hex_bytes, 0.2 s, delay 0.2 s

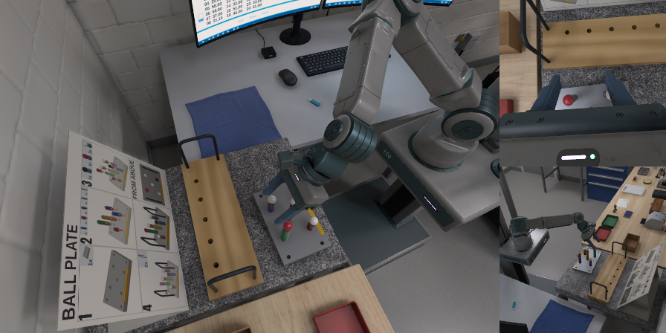R 47 554 244, -54 82 -19, -32 0 95, 64. Camera 1643, -1 85 53, 100 2 0

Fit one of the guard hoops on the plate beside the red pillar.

9936DE92A7F980E8176B0
